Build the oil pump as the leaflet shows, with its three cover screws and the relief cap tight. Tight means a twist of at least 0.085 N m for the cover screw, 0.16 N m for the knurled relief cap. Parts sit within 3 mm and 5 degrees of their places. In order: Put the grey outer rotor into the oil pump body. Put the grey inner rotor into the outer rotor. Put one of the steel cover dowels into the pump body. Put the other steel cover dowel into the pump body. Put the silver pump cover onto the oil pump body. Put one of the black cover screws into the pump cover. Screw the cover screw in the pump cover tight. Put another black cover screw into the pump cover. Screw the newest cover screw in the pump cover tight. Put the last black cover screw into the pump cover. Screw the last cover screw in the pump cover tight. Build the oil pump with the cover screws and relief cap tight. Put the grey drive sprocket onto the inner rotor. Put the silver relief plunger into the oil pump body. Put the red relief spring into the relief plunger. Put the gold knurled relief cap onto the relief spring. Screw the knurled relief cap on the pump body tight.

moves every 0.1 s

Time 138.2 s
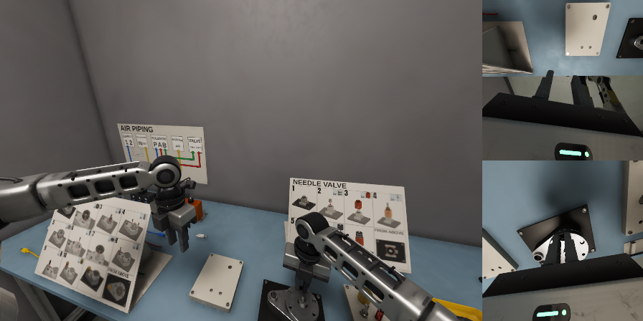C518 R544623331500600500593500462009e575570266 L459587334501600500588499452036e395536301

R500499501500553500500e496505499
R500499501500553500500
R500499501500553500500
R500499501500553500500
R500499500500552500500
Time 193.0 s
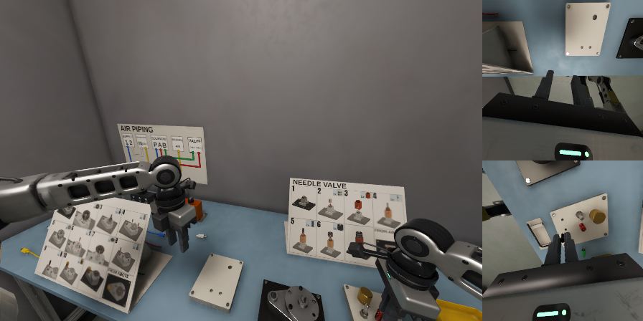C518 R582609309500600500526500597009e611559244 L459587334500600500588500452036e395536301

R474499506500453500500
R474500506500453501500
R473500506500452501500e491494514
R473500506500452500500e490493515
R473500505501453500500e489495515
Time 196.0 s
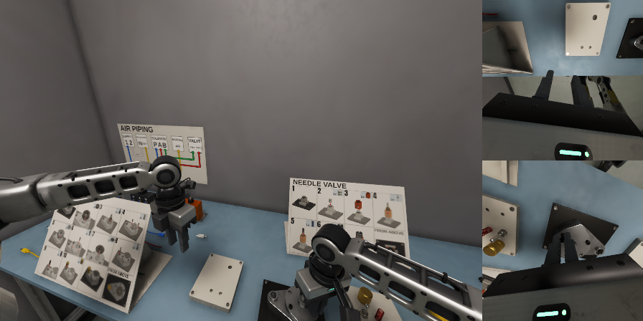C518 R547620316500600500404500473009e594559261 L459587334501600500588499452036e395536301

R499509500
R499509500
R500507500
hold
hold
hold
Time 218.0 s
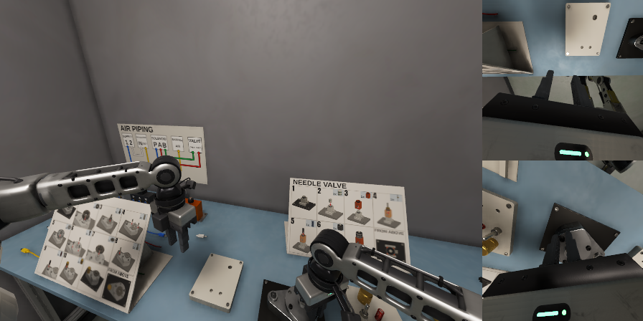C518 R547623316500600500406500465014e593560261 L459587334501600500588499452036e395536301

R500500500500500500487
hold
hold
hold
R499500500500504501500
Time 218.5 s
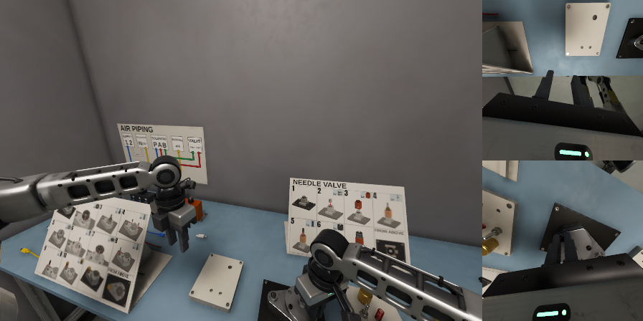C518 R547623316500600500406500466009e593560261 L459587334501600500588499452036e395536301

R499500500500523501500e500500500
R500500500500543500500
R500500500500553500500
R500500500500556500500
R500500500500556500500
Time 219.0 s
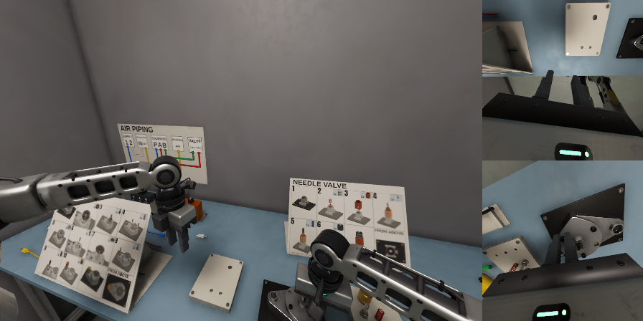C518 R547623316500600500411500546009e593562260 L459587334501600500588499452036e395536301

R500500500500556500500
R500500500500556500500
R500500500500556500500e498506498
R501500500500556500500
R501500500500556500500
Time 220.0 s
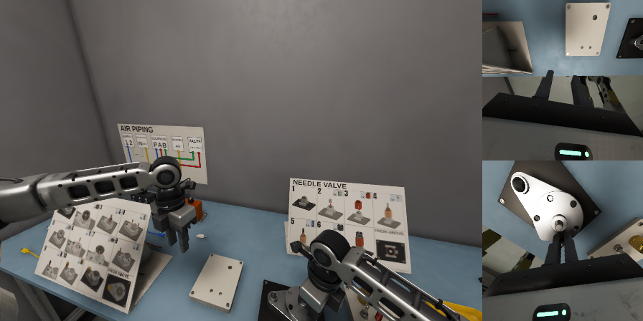C518 R547623316500600500583500556009e589573257 L459588334501600500588499452036e395536301

R500500499500556500500
R500500498500555500500
R500500498499555500500
R500500498499556501500
R500500498499556501500
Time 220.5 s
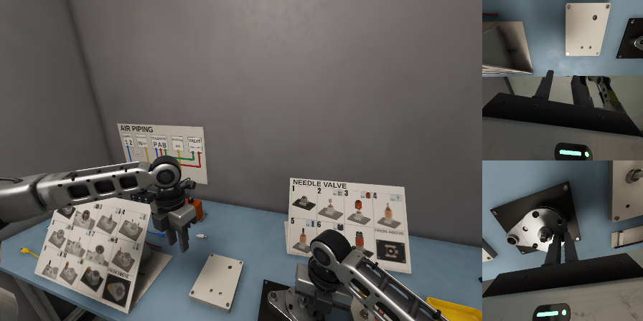C518 R547623316500600501591500458009e586579255 L459587334501600500588499452036e395536301

R500500498500556500500
R499500498500556500500e490511497
R499500498499555500500
R499500499499555501500
R499500499500556501500
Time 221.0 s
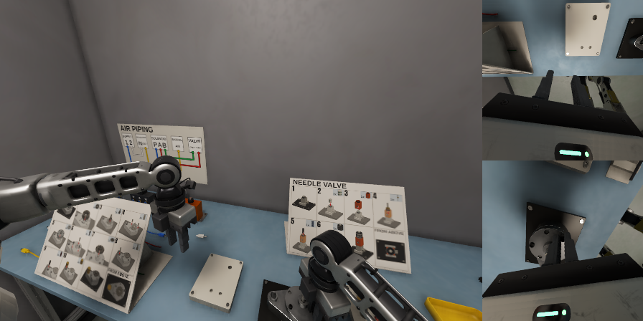C518 R548623316500600500511500401009e580585253 L459587334501600500588499452036e395536301

R499499499500552500500
R499499499500533500500
hold
hold
hold
R499499499500500500514
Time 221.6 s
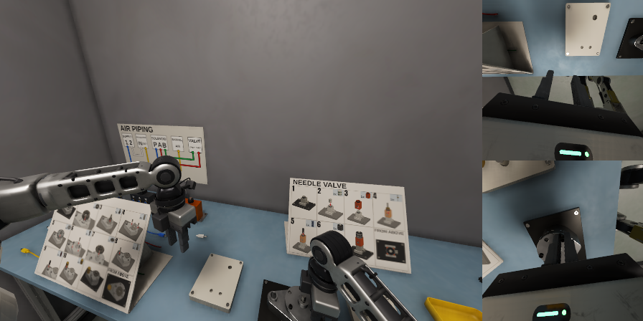C518 R548623316500600500471500404009e575588252 L459587334501600500587499452036e395536301

R499499499500500500505
hold
hold
R500500501500487500500
R500500501500465500500e513490503
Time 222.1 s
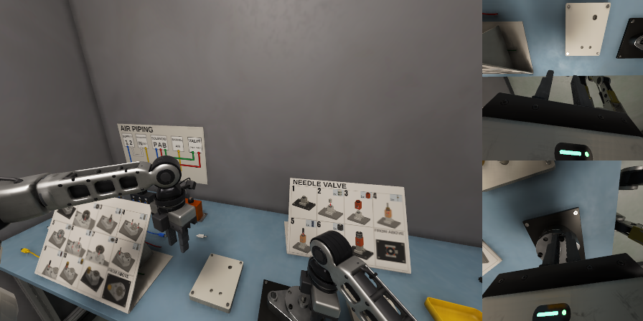C518 R547623316500600500478500403014e576588252 L459587334501600500588499452036e395536301

R500500500500450500500
R500500500500445500500
R500500500500444500500
R500500500500444500500
R500500500500444500500
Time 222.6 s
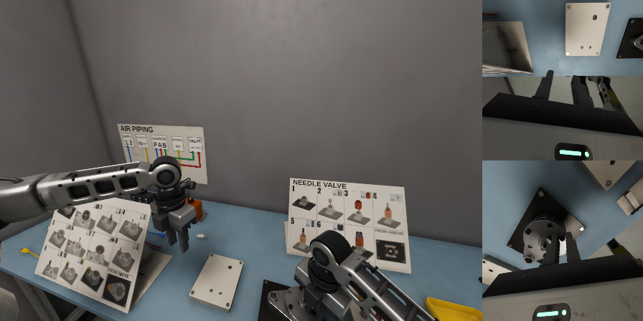C518 R547623316500600501569500427014e583582254 L459587334501600500588499452036e395536301

R500500500499444500500
R500500500499444500500e510486505
R500500500500444500500
R500500500500444500500
R500500500500445500500
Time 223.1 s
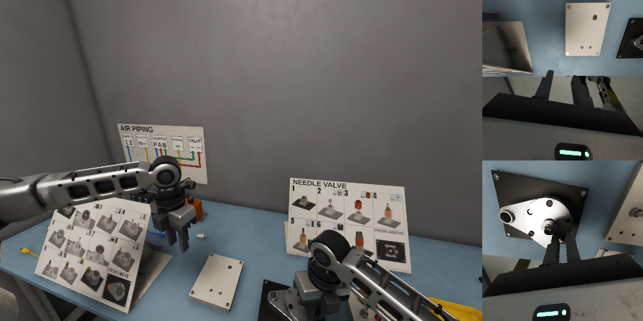C518 R547623316500600500599500512014e588575257 L459587334501600500588499452036e395536301

R500500500500445500500
R500500500500444500500
R500500500500444500500
R500500500500444500500e506486504
R500500500500444500500
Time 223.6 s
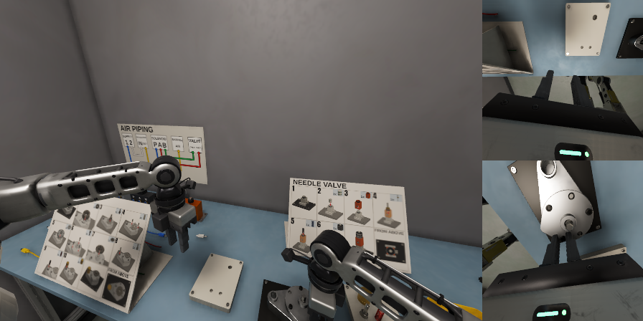C518 R547623316500600500532500595014e591569258 L459587334501600500588499452036e395536301

R500500500500444500500
R500500500500444500500
R501499500500444500500
R501499500500445500500
R500500500500445500500
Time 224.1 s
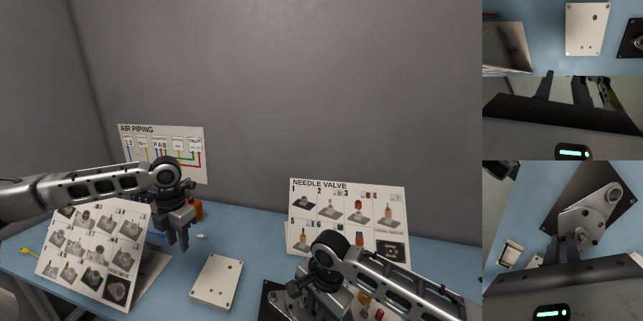C518 R548623316500600500443500582014e593564260 L459587334501600500587499452036e395536301

R499500500500444500500
R500500500500444500500
R500500500500444500500
R500500500500444500500
R500500500500456500500e501491503
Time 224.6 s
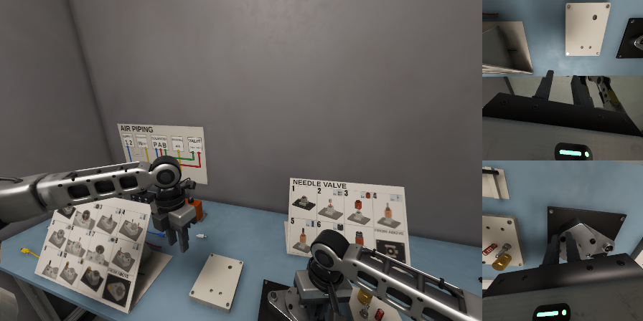C518 R547623316500600500401500484014e593560261 L459587334501600500588499452036e395536301

R500500500500478500500
hold
hold
R500499500500501500487
hold
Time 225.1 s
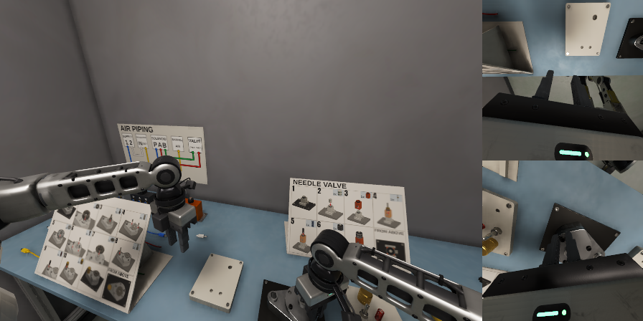C518 R547623316500600500406500465014e594559261 L459587334501600500588499452036e395536301

R500500500500500500500
hold
R500500500500504500500
R500500500500523500500
R500500500500544500500
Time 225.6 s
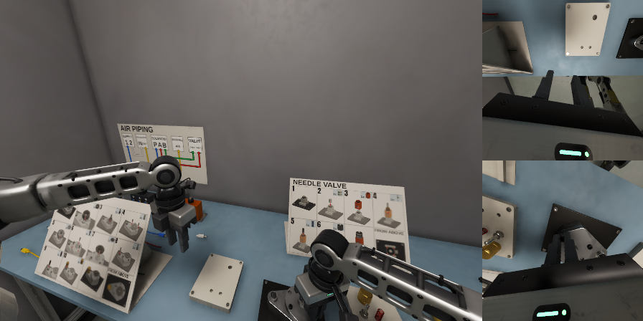C518 R547623316500600500402500478009e594559261 L459587334501600500588499452036e395536301

R500500500500554500500
R500500500500556500500
R500500500500556500500
R500500500500556500500
R501500500500556500500e499506498
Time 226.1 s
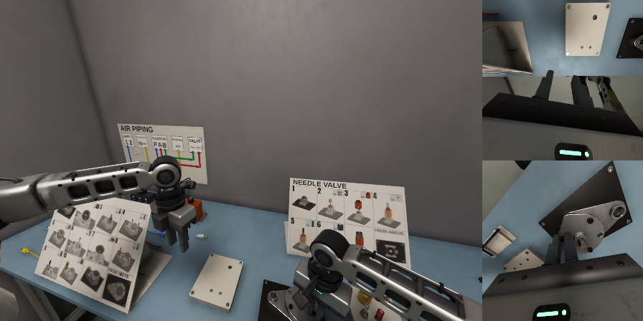C518 R547623316500600500430500572009e593564260 L459587334501600500588499452036e395536301

R501500500500556500500
R501500500500557500500
R501500499500557500500
R501500499500556500500
R501500499499556500500
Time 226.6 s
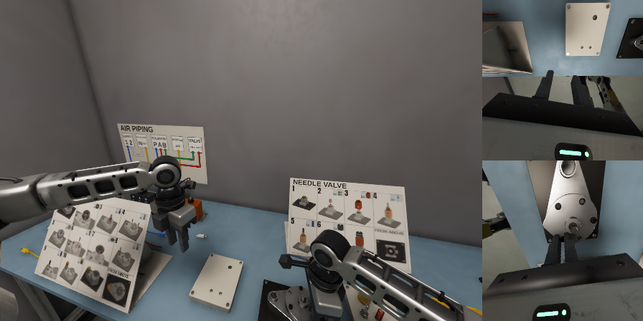C518 R547623316499600501516499599009e591569258 L459587334501600500588499452036e395536301

R501499499499556500500
R501499499499556500500e496508498
R501499498499556500500
R501499498499556500500
R500500498499556500500
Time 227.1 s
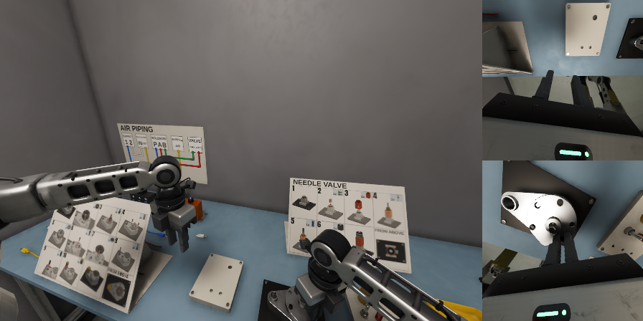C518 R547623316500600501596500527009e588574256 L459587334501600500588499452036e395536301

R500500498499556500500
R500500498499556500500
R500500498499556500500e492510497
R499500498500557500500
R499499498500557500500
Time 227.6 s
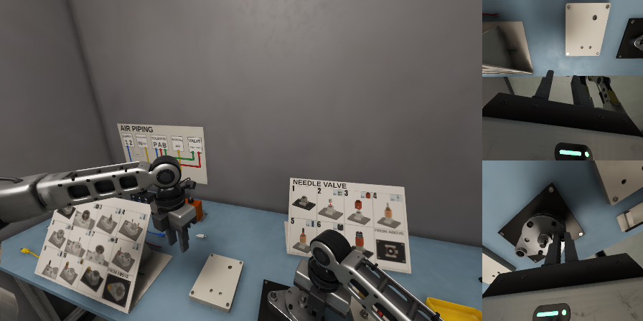C518 R547623316500600501572500431009e584581255 L459587334501600500588499452036e395536301

R499499498500556501500
R499499499500555501500
R499499499499556501500e487511497
R499499499499552500500
R499499499500533500500
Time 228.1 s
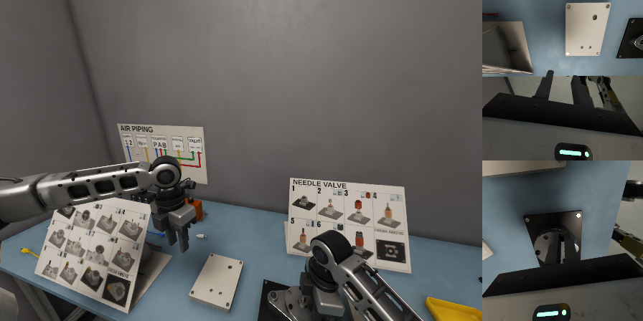C518 R548623316500600500479500402009e577587253 L459587334500600500588499452036e395536301

R499499499500512500500
hold
hold
R499499499500500500515
R499499499500500500504
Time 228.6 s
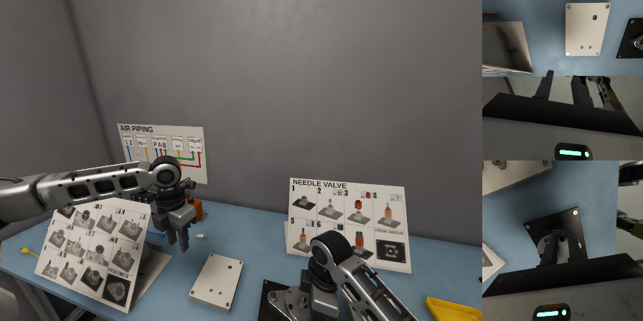C518 R547623316500600500468500405024e576588252 L459587334501600500588499452036e395536301

hold
hold
hold
hold
R500500500500487500500
R500500501500465500500
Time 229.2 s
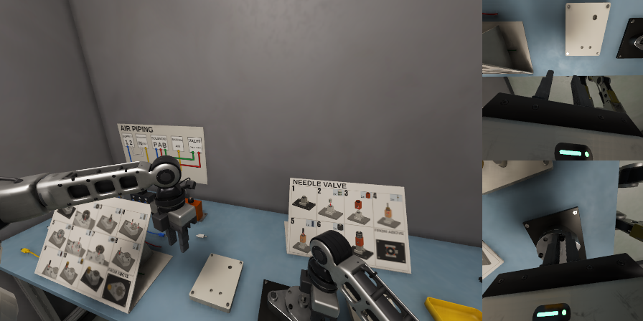C518 R547623316500600500470500405013e576588253 L459587334501600500588499452036e395536301

R500500500500449500500
R500500500500444500500e516486504
R500500500500444500500
R500500500500444500500
R500500500500444500500
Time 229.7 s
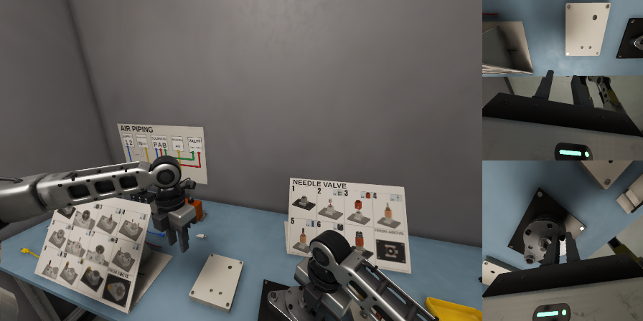C518 R547623316500600500567500426013e584581255 L459587334501600500588499452036e395536301

R500499500500444500500
R500500500499444500500
R500500500499444500500
R501500500500443500500e509486504
R501500500500443501500
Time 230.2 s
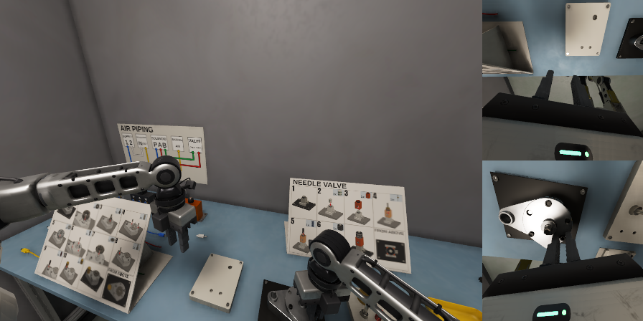C518 R547623316500600500600500509013e588575257 L459587334501600500588499452036e395536301

R500500500500444500500
R500500500500444500500
R500499501500444500500
R500500500500444500500
R500500500500444500500
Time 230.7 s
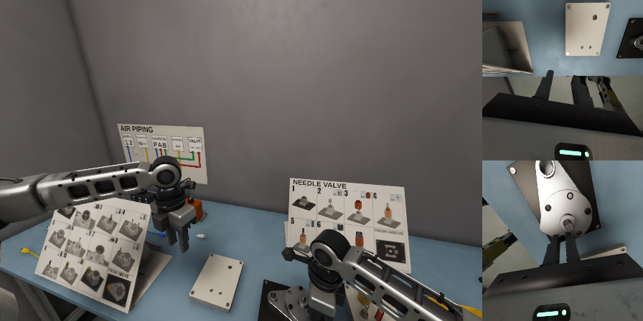C518 R548623316500600500533500594013e591569258 L459587334501600500588499452036e395536301

R500500500500443500500
R500500500500443500500e504488504
R500500500500444500500
R500500500500444500500
R500500500500444500500
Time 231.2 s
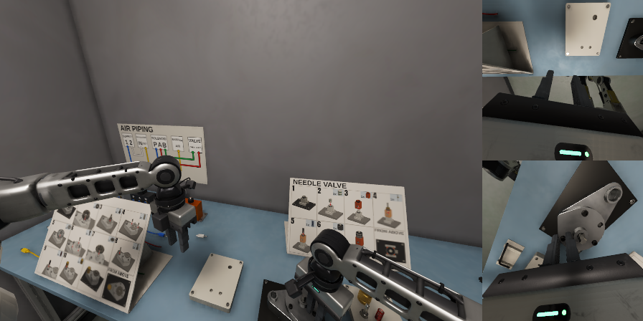C518 R547623316500600500435500576013e593563260 L459587334501600500588499452036e395536301

R500500500500444500500
R500499500500444500500
R500500500500443500500
R500500500500443500500
R500500500500456500500e501490503
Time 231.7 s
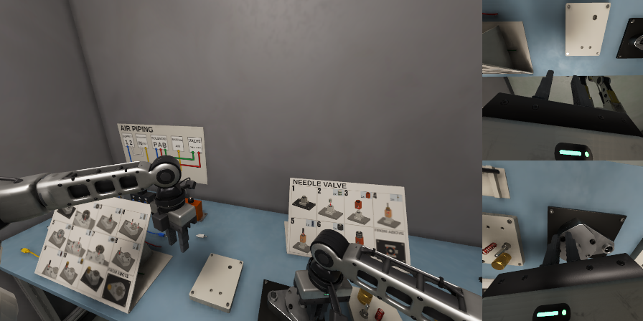C518 R547623316500600500402500482013e593560261 L459587334501600500588499452036e395536301

R500500500500478501500
hold
R500500500500500500500
hold
R500500500500500500487
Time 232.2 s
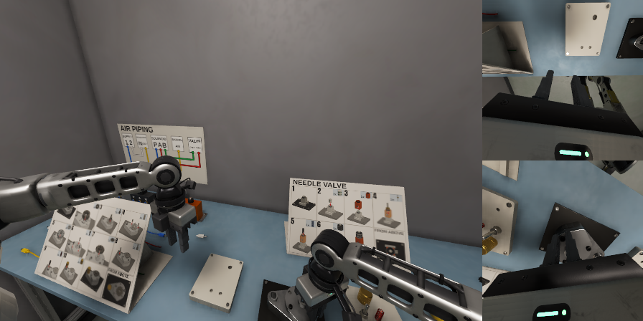C518 R547623316500600500407500464013e594558261 L459587334501600500587499452036e395536301

hold
hold
hold
R500500500500513500500
R500500500500535500500
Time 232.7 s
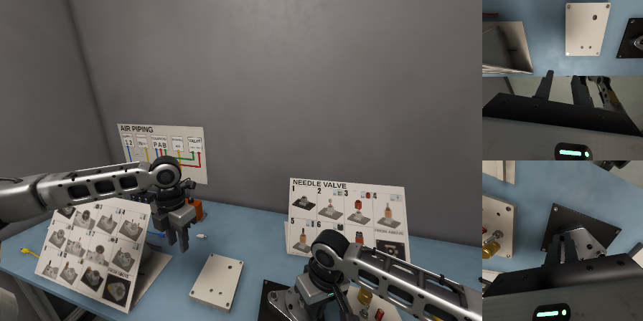C518 R547623316500600500403500477009e594559261 L459587334501600500588499452036e395536301

R500500500500550500500
R500500500500556500500
R500500500500557500500
R500500500500556500500
R500500500500556500500
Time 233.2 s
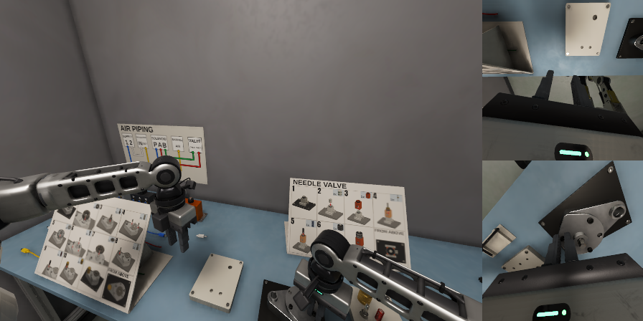C518 R547623316500600500429500571009e593563260 L459587334501600500588499452036e395536301

R501500500499557500500
R501500499499557500500e498506498
R501500499500557500500
R501500499500556500500
R501500499499556500500
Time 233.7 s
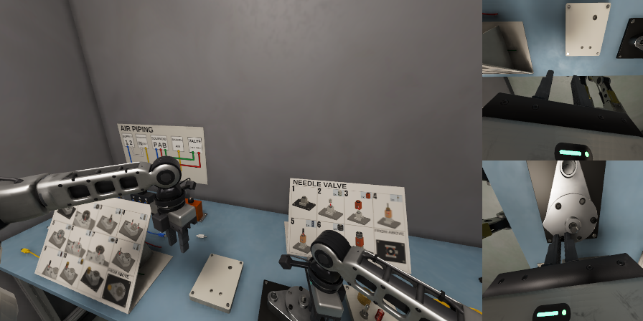C518 R547623316499600501526500597009e592568258 L459588334501600500588499452036e395536301

R501500499499557500500
R501500499499557500500
R501500498499556500500
R501500498499556500500e496509498
R500500498499557500500
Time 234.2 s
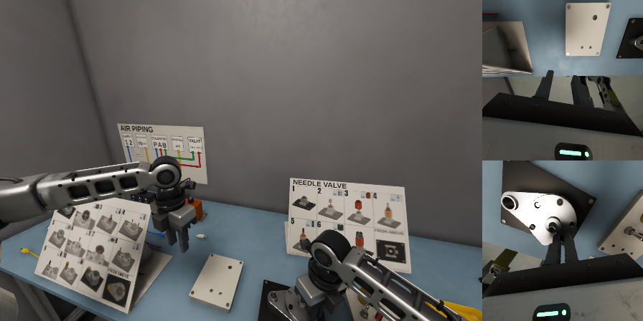C518 R547623316499600501596500527009e589573257 L459587334501600500588499452036e395536301

R500500498499557500500
R500500498499556500500
R500500498499556500500
R500500498499556500500
R499500498500556500500e491510497
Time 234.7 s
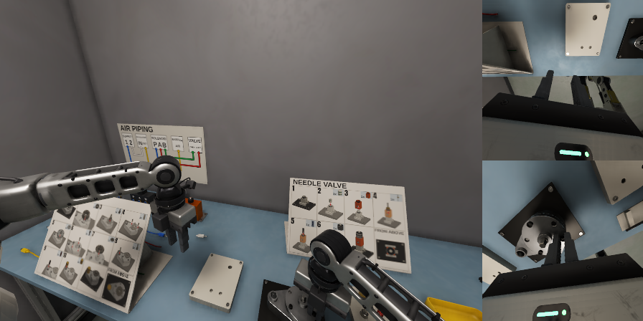C518 R547623316500600500572500430009e584580255 L459587334501600500588499452036e395536301

R499499499500557500500
R499499499499557501500
R499499499500556501500
R500499499500556500500
R500500499500544500515
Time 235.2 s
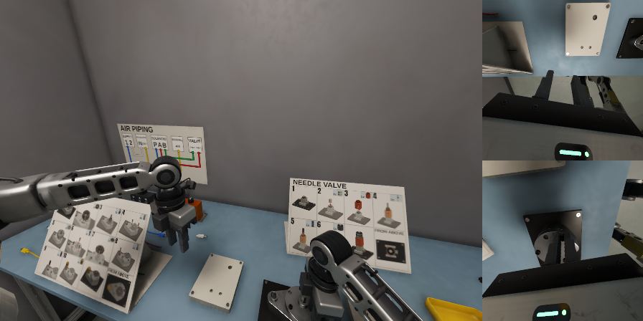C518 R547623316500600500478500402009e578587253 L459587334501600500587499452036e395536301

R500500499500523500504
hold
hold
hold
hold
R500489500e504494504
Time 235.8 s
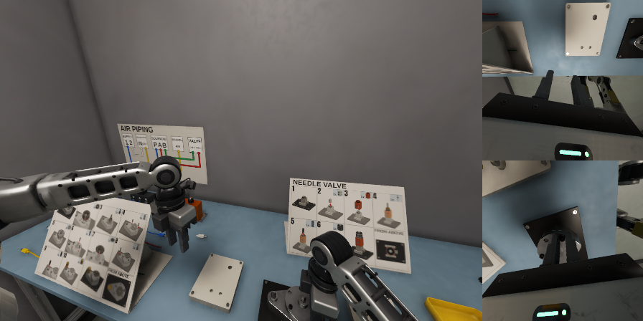C518 R547623316500600500467500406013e576588252 L459587334501600500587499452036e395536301

R500479499500497500500e510488507
R504477495502486499500e524482504
R509482490504473498504e538476498
R514491485505462497500e545474490
R516500481506454496500e541482482
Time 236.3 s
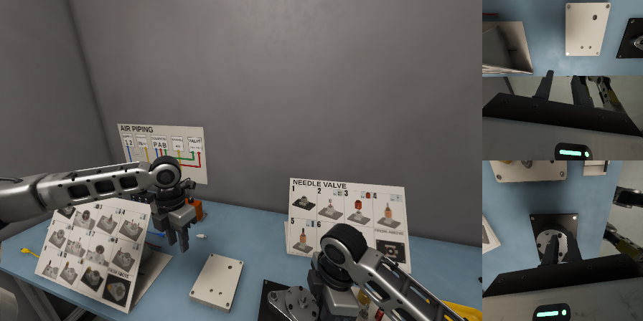C518 R551614312502600506502506400017e591578252 L459587334501600500587499452036e395536301

R516504479506450494500e534489477
R516504480505450492500
R516503480505450490500
R516503480505450489500
R516503480504451488500
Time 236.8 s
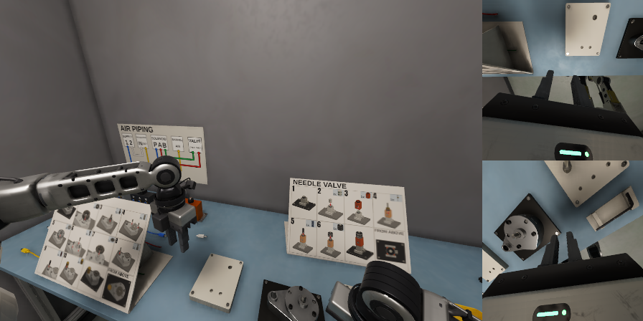C518 R559616301506598521582508443017e607572239 L459587334501600500588499452036e395536301

R516504480504451486500
R516504480504452485500
R516503480503452484500
R516503480503453482500
R516504480503453480500
